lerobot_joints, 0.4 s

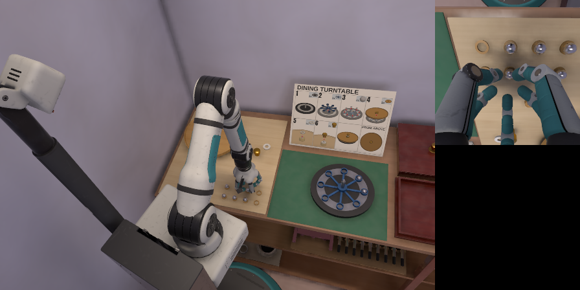R joints -11 46 125 0 9 -40, 437 75 62, 0 0 -100, 63 78 0, 34, tips 0 -25 147, 24 -8 146, 15 20 146, -15 20 146, -24 -8 146. Torso joints 805. Base. Camera -185 -410 1352, 45 44 -78, 52 -84 -17
{"j1.pos": -11.2, "j2.pos": 46.0, "j3.pos": 125.0, "j4.pos": -0.3, "j5.pos": 8.8, "j6.pos": -39.7, "grip.pos": 21, "thumb_x.pos": 0.0, "thumb_y.pos": -25.4, "thumb_z.pos": 146.7, "index_x.pos": 23.8, "index_y.pos": -7.7, "index_z.pos": 146.4, "middle_x.pos": 14.5, "middle_y.pos": 20.1, "middle_z.pos": 146.2, "ring_x.pos": -14.6, "ring_y.pos": 19.9, "ring_z.pos": 146.2, "little_x.pos": -23.9, "little_y.pos": -7.7, "little_z.pos": 146.3, "t1.pos": 805.0, "forward.pos": 0.0, "left.pos": 0.0, "turn_left.pos": 0.0}

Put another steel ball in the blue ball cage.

{"j1.pos": -11.7, "j2.pos": 50.1, "j3.pos": 123.0, "j4.pos": -0.5, "j5.pos": 6.7, "j6.pos": -39.0, "grip.pos": 22, "thumb_x.pos": 0.0, "thumb_y.pos": -25.4, "thumb_z.pos": 146.7, "index_x.pos": 24.4, "index_y.pos": -7.7, "index_z.pos": 146.4, "middle_x.pos": 14.7, "middle_y.pos": 20.1, "middle_z.pos": 146.3, "ring_x.pos": -14.2, "ring_y.pos": 19.2, "ring_z.pos": 146.0, "little_x.pos": -23.2, "little_y.pos": -7.6, "little_z.pos": 146.4, "t1.pos": 805.0, "forward.pos": -0.1, "left.pos": 0.0, "turn_left.pos": 0.0}
